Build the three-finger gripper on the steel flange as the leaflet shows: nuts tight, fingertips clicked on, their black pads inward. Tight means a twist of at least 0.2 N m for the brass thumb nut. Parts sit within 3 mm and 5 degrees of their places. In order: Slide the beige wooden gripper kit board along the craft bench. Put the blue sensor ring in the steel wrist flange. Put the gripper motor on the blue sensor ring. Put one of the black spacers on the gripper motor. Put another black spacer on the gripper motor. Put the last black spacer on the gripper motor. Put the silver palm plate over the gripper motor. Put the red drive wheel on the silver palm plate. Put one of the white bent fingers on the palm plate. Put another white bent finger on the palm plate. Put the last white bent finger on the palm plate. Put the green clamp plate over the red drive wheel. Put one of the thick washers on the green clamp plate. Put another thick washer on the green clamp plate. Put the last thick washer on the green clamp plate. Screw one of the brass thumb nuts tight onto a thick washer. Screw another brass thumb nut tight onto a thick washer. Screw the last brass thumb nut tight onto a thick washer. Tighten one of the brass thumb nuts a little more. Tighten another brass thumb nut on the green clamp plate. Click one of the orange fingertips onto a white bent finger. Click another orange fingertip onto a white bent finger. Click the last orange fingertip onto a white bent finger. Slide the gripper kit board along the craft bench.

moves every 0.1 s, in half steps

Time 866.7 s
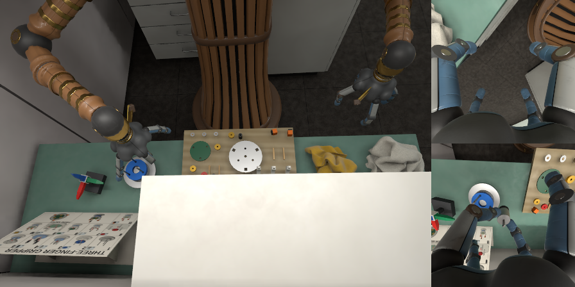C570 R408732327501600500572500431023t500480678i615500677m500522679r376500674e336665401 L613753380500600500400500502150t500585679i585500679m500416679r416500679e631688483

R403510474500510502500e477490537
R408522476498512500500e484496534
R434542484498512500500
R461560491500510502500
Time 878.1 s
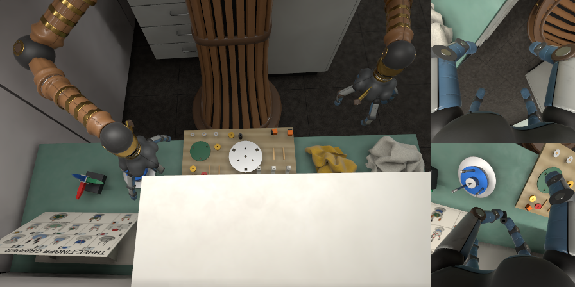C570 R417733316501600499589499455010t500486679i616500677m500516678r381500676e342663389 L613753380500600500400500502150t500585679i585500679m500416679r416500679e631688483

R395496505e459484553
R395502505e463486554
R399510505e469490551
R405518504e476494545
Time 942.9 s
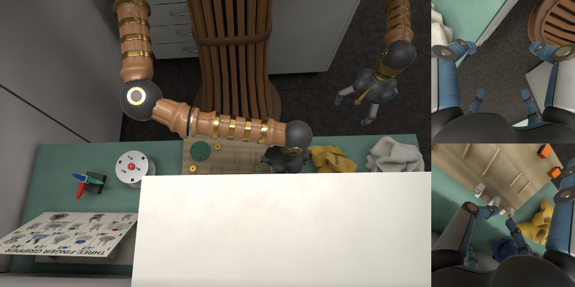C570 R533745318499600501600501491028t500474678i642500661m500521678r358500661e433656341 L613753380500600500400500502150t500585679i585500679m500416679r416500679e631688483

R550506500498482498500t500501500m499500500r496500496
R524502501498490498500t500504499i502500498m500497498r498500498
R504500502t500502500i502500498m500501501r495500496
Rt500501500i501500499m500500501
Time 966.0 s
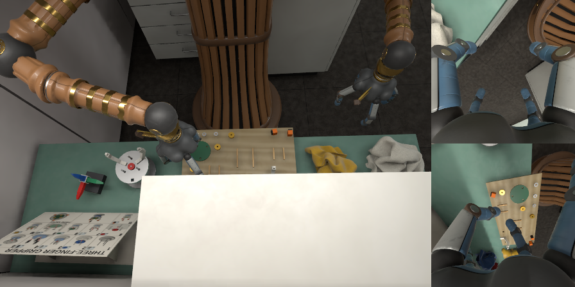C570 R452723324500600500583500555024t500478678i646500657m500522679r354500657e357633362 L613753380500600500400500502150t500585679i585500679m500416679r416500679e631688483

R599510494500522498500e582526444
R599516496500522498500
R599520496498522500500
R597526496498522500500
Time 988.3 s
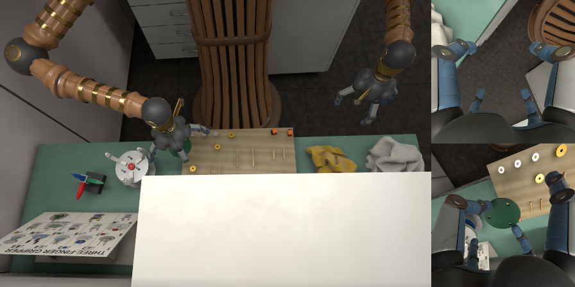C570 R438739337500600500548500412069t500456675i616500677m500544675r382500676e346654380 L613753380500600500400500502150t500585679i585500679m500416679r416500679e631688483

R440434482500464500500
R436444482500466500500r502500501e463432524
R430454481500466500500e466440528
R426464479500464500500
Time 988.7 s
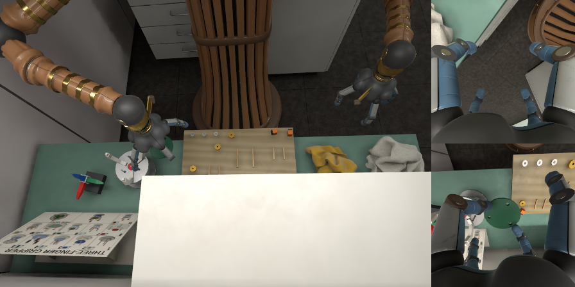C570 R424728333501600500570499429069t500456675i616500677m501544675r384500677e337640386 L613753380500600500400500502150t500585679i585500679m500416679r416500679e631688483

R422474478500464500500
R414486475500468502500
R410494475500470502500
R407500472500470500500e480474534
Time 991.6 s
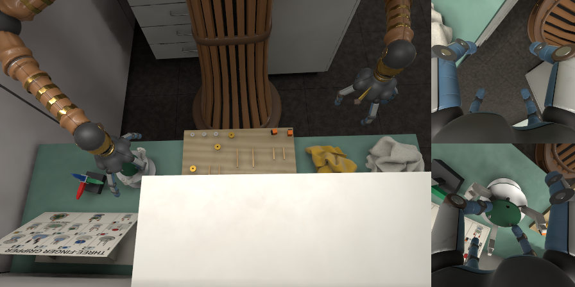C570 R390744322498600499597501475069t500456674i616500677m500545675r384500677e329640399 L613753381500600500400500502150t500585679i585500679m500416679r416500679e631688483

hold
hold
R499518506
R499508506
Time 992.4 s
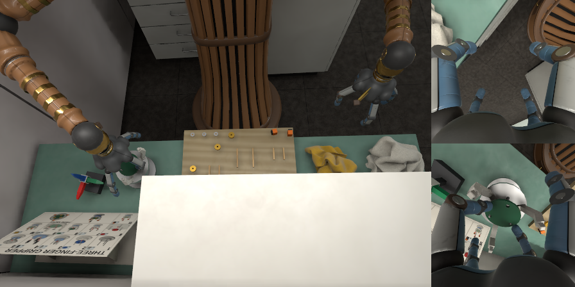C570 R390742322500600500597500475069t500456675i616500677m500544675r384500677e328638399 L613752380500600500400500502150t500585679i585500679m500416679r416500679e631688483

R501482504
hold
hold
hold
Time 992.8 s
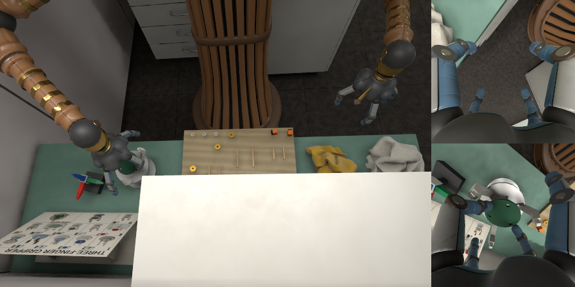C570 R390740322500600499597500475069t500456675i616500677m500544675r384500677e328637400 L613752380500600500400500502150t500585679i585500679m500416679r416500679e631688483

R500498502498500500500
R500498502496500501500
R500500504492500503500
R500502504488500502500
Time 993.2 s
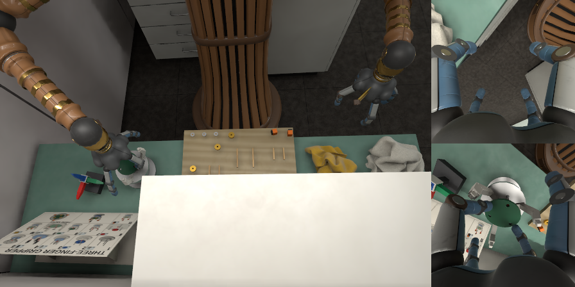C570 R390740322499600496597500475069t500456675i616500677m500544675r384500677e328637401 L613752380500600500400500502150t500585679i585500679m500416679r416500679e631688483

R499502506483500504500
R501504506479498505500
R501504504481498504500
R501504504490500503500
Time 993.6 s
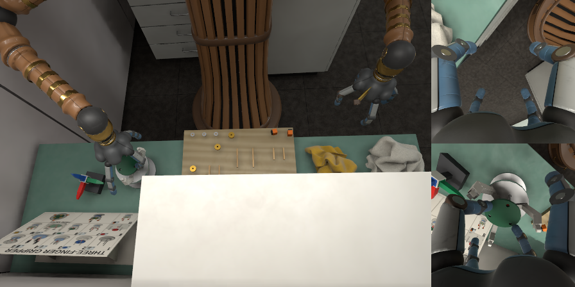C570 R390741322496598483597500476069t500456675i616500677m500544675r384500677e326639407 L613752380500600500400500502150t500585679i585500679m500416679r416500679e631688483

R501508504
R501510504
R500512502
R500518502
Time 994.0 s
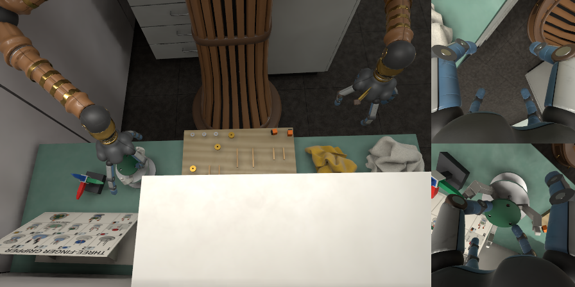C570 R391742322495598482597501475069t500456675i616500677m500544675r384500677e326640407 L613752380500600500400500502150t500585679i585500679m500416679r416500679e631688483

R500524502
R498520502
R498518502
R498518502
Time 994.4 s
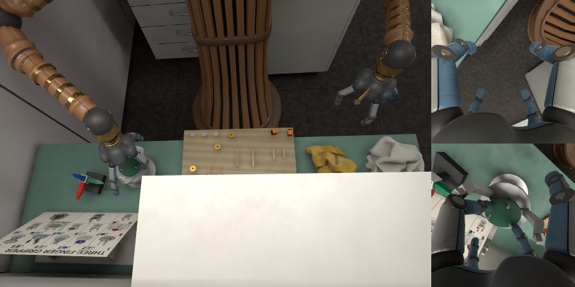C570 R391746322493598482597502476068t500456675i616500677m501544675r384500677e327642405 L613753380500600500400500502150t500585679i585500679m500416679r416500679e631688483

R498514504
Rt500510497m499489496
hold
hold
hold
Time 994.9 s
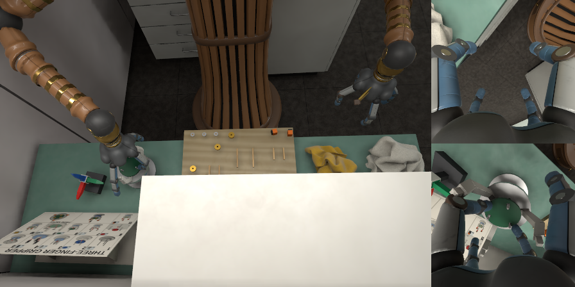C570 R391747322493598483597502476068t500455676i616500677m500543675r384500677e327643405 L613753380500600500400500502150t500585679i585500679m500416679r416500679e631688483

R496500503e494500513
R495490505e492490513
R497480506
R498472504
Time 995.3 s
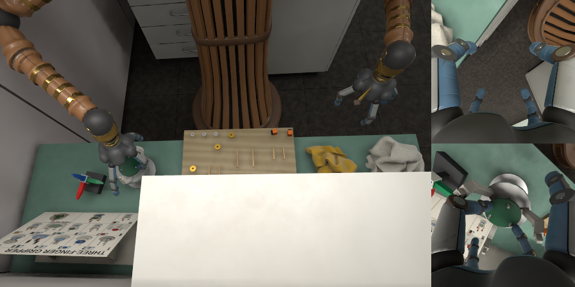C570 R391746322494598482597502476068t500456676i616500677m500544675r384500677e326640406 L613753380500600500400500502150t500585679i585500679m500416679r416500679e631688483

R500470504
R500474502
R500484502
hold
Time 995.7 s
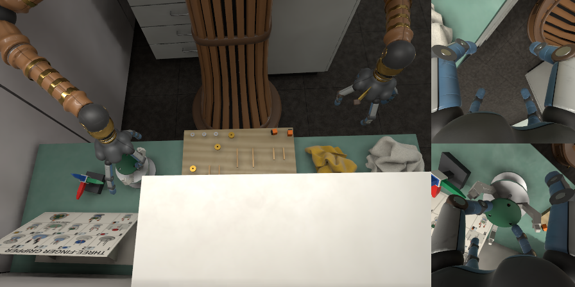C570 R390740322495598482597500475068t500456676i616500677m500544675r384500677e325638407 L613752380500600500400500502150t500585679i585500679m500416679r416500679e631688483

hold
hold
R500504502496500500500
R498508500496502500500
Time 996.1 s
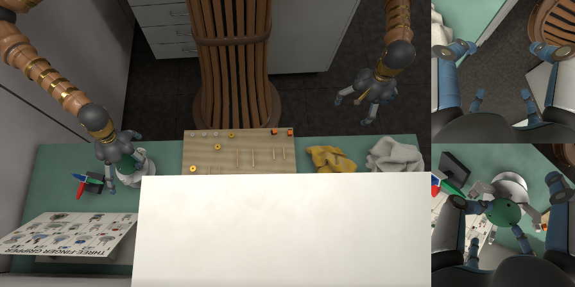C570 R390740322495598481597500475068t500456676i616500677m500544675r384500677e325638407 L613752380500600500400500502150t500585679i585500679m500416679r416500679e631688483

R498508502
R500508502
R502508502
R500508502
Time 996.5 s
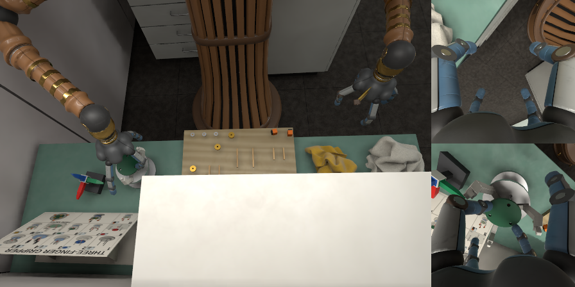C570 R390742322495598480597500475068t500456676i616500677m501544675r384500677e325640407 L613752380500600500400500502150t500585679i585500679m500416679r416500679e631688483

R500514502498500498500
R500518502t500509496m498489496
R498518502
R498518502
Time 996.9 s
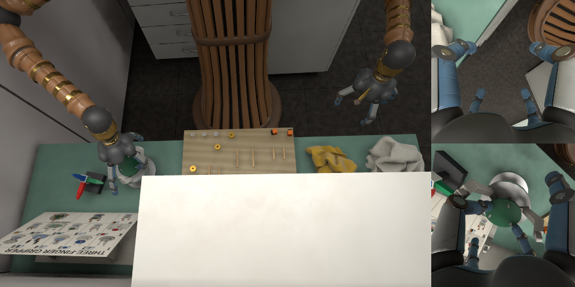C570 R391745322495598480597500475068t500456676i616500677m501544675r384500677e326642407 L613752380500600500400500502150t500585679i585500679m500416679r416500679e631688483

R498520502
R498520502
R498516504
hold
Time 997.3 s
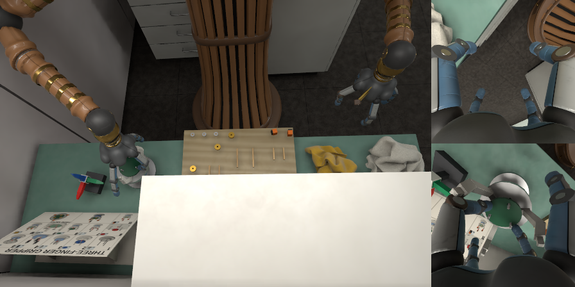C570 R391747322493598481597502476068t500455676i616500677m500544675r384500677e327643405 L613753380500600500400500502150t500585679i585500679m500416679r416500679e631688483

Rt500509497m500489496
hold
R497510506
R497500506
R497490506
R495480505
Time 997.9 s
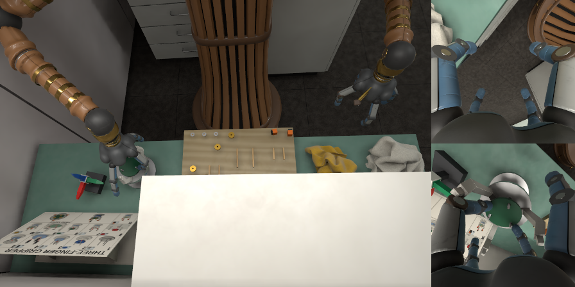C570 R391746322494598481597501476068t500456676i616500677m501544675r384500677e326642406 L613753380500600500400500502150t500585679i585500679m500416679r416500679e631688483

R497472506
R500470504
R500474502
R500486502
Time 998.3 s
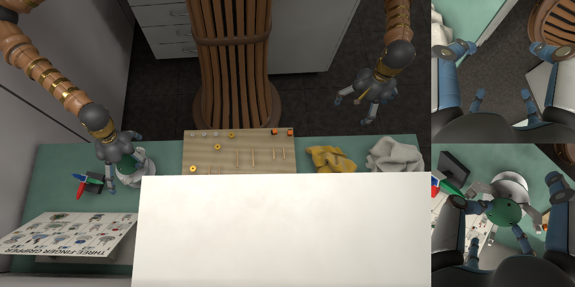C570 R390740322495598480597499475068t500456676i616500677m501544675r384500677e325640408 L613752380500600500400500502150t500585679i585500679m500416679r416500679e631688483

R500494502
hold
hold
R500504500502500500500
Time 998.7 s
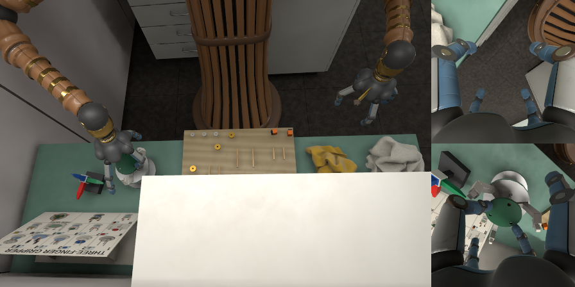C570 R390740322496598480597499475068t500456676i616500677m501544675r384500677e325639409 L613752380500600500400500502150t500585679i585500679m500416679r416500679e631688483

R502506500504500502500
R502508500e506496483
R500508502502500500500
R500506502
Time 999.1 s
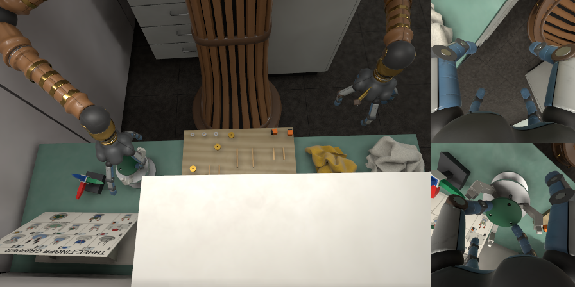C570 R390742322494598482597501475068t500456676i616500677m501544675r384500677e326639406 L613753380500600500400500502150t500585679i585500679m500416679r416500679e631688483

R500508502
R500512504
R500516504
R500518502
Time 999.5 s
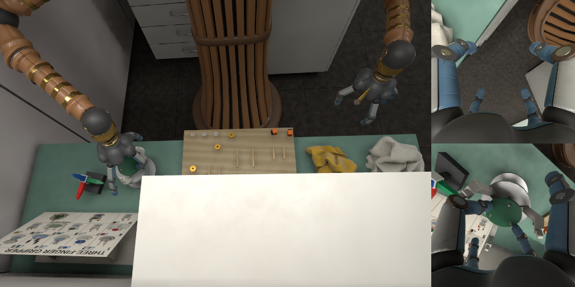C570 R390744322494598483597501475068t500456676i616500677m501544675r384500677e326640405 L613752380500600500400500502150t500585679i585500679m500416679r416500679e631688483

R500518502
R500518504
R500516504
hold
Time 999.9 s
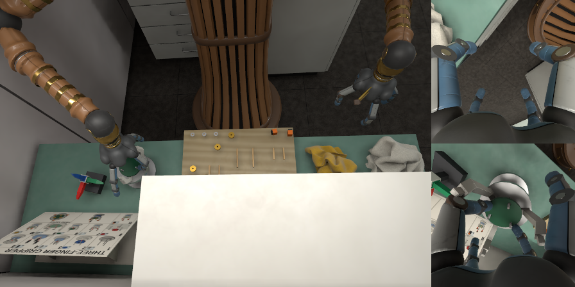C570 R391747322493598483597503476068t500455676i616500677m501543675r384500677e327642404 L613753380500600500400500502150t500585679i585500679m500416679r416500679e631688483

hold
hold
hold
R496498503
R495488505
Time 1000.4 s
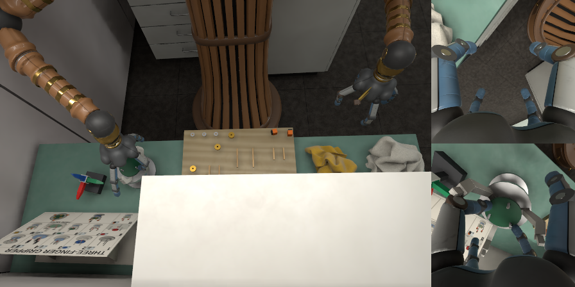C570 R391747322493598483597502476068t500455676i616500677m500543675r384500677e327642404 L613753380500600500400500502150t500585679i585500679m500416679r416500679e631688483

R497478506
R498470504
R500470502
R500474502
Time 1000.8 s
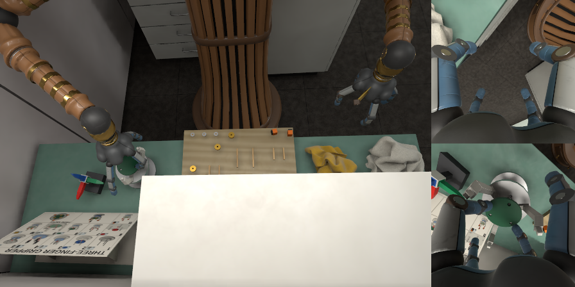C570 R390742322494598482597501475068t500456676i616500677m501544675r384500677e326639406 L613752380500600500400500502150t500585679i585500679m500416679r416500679e631688483

R500484502
R500494502
hold
hold
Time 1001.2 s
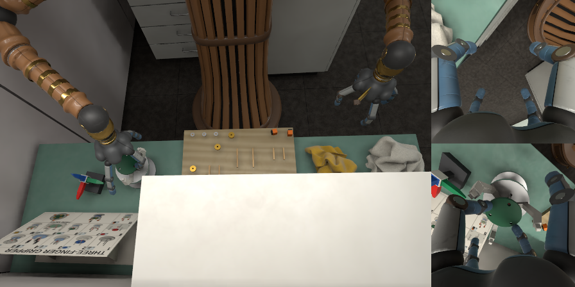C570 R390740322495598482597501475068t500456676i616500677m501544675r384500677e326638406 L613752380500600500400500502150t500585679i585500679m500416679r416500679e631688483

R502502500500498500500
R502506498
R502508500502498498500
R500508502
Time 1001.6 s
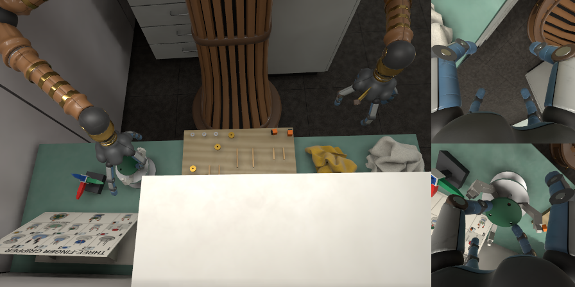C570 R391741322496598483597500476068t500456676i616500677m501544675r384500677e326639405 L613752380500600500400500502150t500585679i585500679m500416679r416500679e631688483

R500506502500500500500
R500508502
R500512502
R500518500
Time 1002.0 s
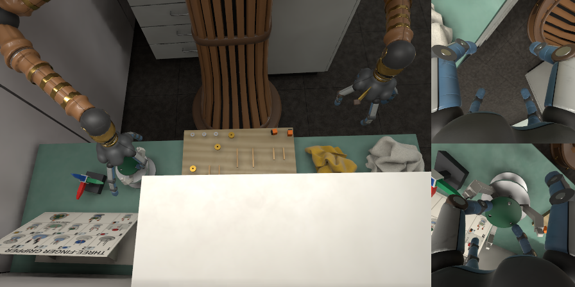C570 R391744322495598483597501476068t500456676i616500677m501544675r384500677e326640405 L613752380500600500400500502150t500585679i585500679m500416679r416500679e631688483

R500520500t500509496m498489497
R500518502e502504496
R500516502e502506498
R500514502
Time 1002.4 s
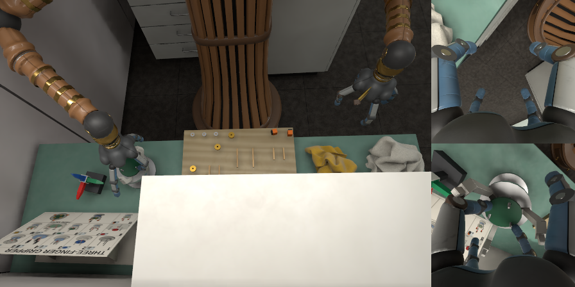C570 R391747321494599484597502476068t500455676i616500677m500543675r384500677e327641404 L613753380500600500400500502150t500585679i585500679m500416679r416500679e631688483

hold
hold
hold
R500498502
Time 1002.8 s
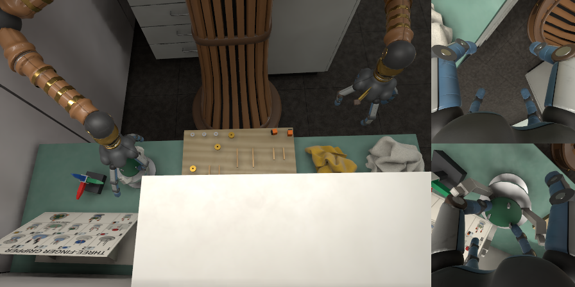C570 R391747321494599484597502477068t500455676i616500677m500543675r384500677e327642403 L613753380500600500400500502150t500585679i585500679m500416679r416500679e631688483

R498486502
R500476502
R500470504
R500470504
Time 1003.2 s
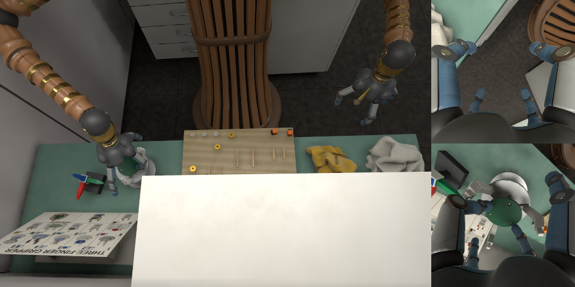C570 R391742322495598483597501476068t500455676i616500677m500543676r384500677e326640405 L613752380500600500400500502150t500585679i585500679m500416679r416500679e631688483

R500474502
R500486502m501489495
R500494502
hold
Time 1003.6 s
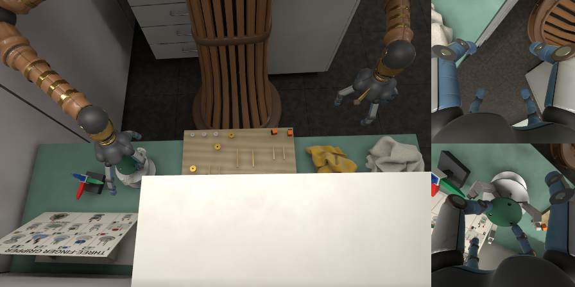C570 R391740322495598483597500476068t500456675i616500677m501544675r384500677e326638406 L613752380500600500400500502150t500585679i585500679m500416679r416500679e631688483

hold
R498504502
R496508501502502500500
R496508501
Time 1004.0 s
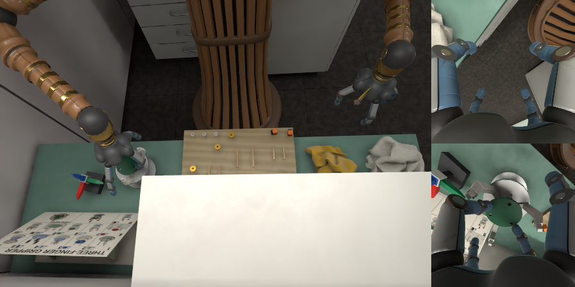C570 R390741321495599484597501475068t500456675i616500677m501544675r384500677e326638405 L613752380500600500400500502150t500585679i585500679m500416679r416500679e631688483

R500508502
R500508502
R500508504
R500512504
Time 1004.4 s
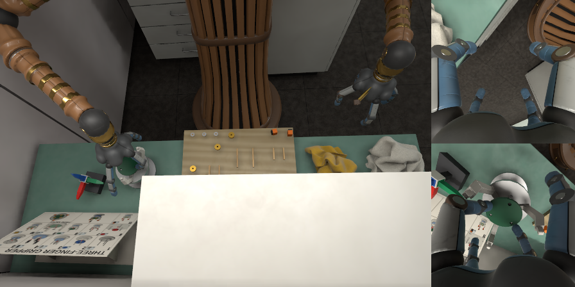C570 R390743322495599484597501475068t500456675i616500677m501544675r384500677e326639405 L613753380500600500400500502150t500585679i585500679m500416679r416500679e631688483

R500516502
R500518502
R500518502
R500516502
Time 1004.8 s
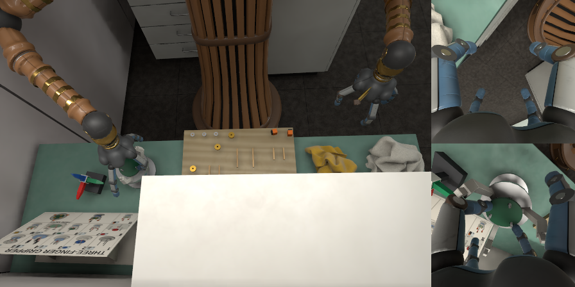C570 R390747321495599485597502476068t500456675i616500677m501544675r384500677e327642404 L613753380500600500400500502150t500585679i585500679m500416679r416500679e631688483

R500514504e500506502
Rm498488496e500504502
hold
hold
hold
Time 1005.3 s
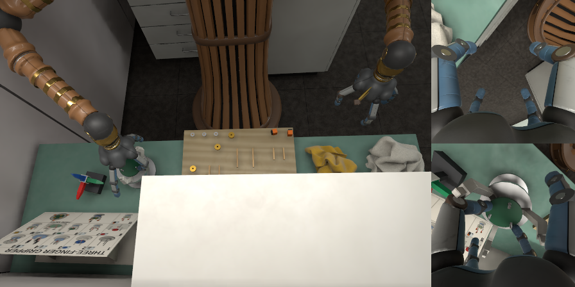C570 R391747321494599485597502476068t500456675i616500677m500544675r384500677e327642403 L613753380500600500400500502150t500585679i585500679m500416679r416500679e631688483

R498508504
R498502504
R498492504
R498482504
R498474504
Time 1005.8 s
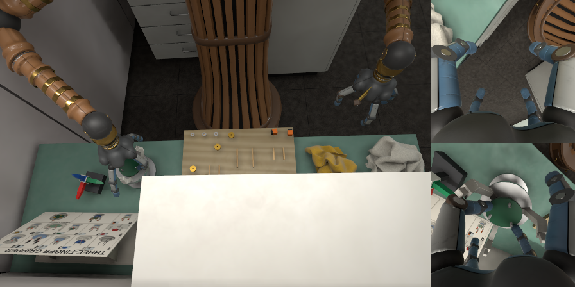C570 R390746321495599485597501476068t500456675i616500677m500544675r384500677e327641404 L613753380500600500400500502150t500585679i585500679m500416679r416500679e631688483

R498470504
R500472504
R500480502
R500490502
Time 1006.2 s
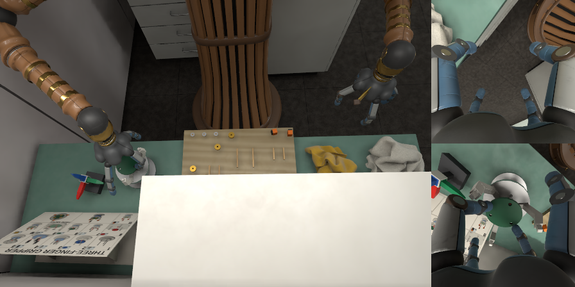C570 R390740322495599484597501475068t500456675i616500677m500545676r384500677e326638405 L613752380500600500400500502150t500585679i585500679m500416679r416500679e631688483

hold
hold
hold
R502496502500488500500
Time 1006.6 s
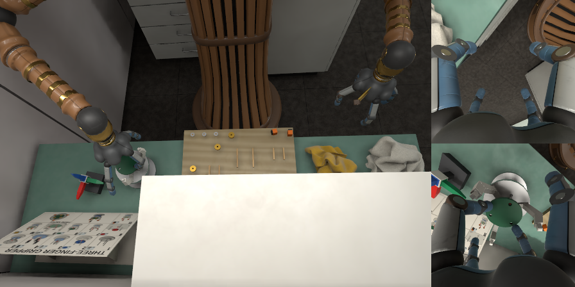C570 R390740322495599484597501476068t500456675i616500677m500545676r384500677e326638405 L613752380500600500400500502150t500585679i585500679m500416679r416500679e631688483

R500494502500478500500
R500494502500474500500t500507498m501487495
R500492502500474498500e498478498
R500488502500476498500
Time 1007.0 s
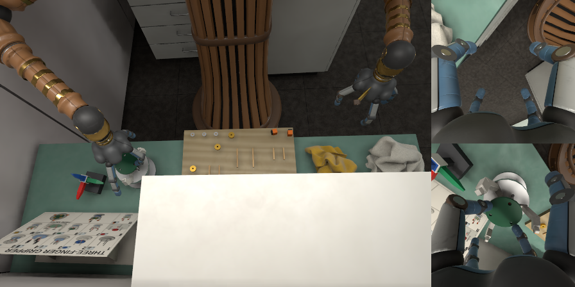C570 R390739322499599484600500496068t500456676i616500677m501544675r384500677e325634406 L613752380500600500400500502150t500585679i585500679m500416679r416500679e631688483

R500480502500482500500
R506458503500494500500
R516434502500506498500
R544432502502514498500
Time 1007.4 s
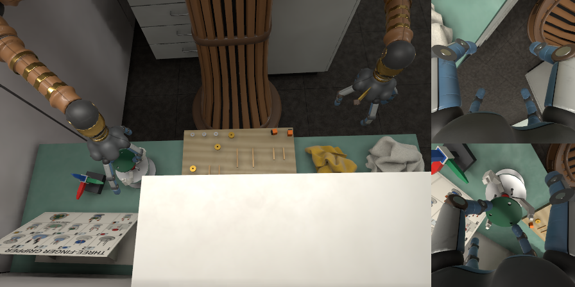C570 R393728322500599484600500498068t500455676i616500677m501544675r384500677e324628406 L613752380500600500400500502150t500585679i585500679m500416679r416500679e631688483

R577446500504518499500e526482441
R599468496504518499500e536498424
R605486495502514500500e545510417
R607498497502512500500e551520416
